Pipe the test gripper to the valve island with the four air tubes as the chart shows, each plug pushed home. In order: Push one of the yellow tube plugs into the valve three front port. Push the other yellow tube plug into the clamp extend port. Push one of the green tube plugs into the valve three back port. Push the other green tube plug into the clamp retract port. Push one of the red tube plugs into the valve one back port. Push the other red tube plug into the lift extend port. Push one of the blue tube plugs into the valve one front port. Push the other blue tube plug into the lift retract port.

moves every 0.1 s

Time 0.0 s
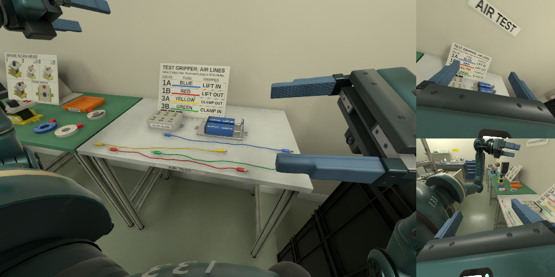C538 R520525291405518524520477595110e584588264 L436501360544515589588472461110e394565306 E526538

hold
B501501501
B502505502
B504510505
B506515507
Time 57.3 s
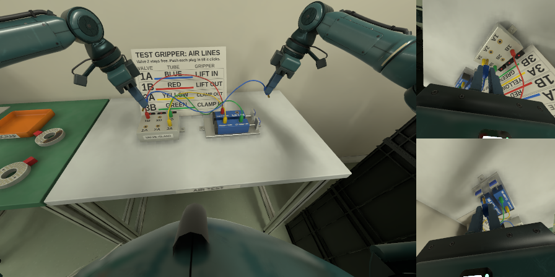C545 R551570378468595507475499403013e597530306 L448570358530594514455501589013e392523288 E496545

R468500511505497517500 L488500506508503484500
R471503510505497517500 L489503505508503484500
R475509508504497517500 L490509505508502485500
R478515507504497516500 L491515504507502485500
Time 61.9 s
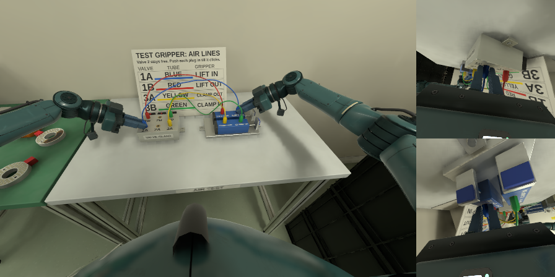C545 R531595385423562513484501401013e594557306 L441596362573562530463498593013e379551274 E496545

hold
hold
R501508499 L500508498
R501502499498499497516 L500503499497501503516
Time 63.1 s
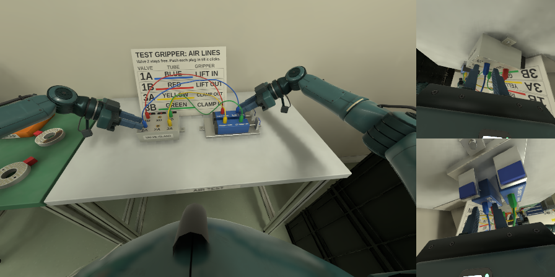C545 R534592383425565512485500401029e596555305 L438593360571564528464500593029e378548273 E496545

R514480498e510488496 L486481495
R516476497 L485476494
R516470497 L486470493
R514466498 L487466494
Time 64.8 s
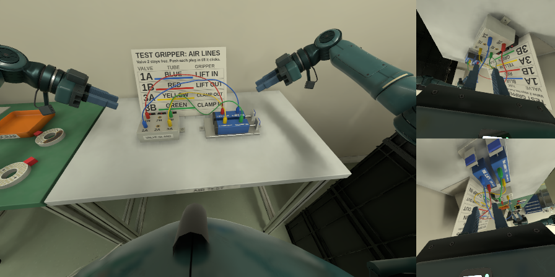C545 R544568382425565512485500401029e602544303 L428569356571564528464500593029e374540267 E496545

done
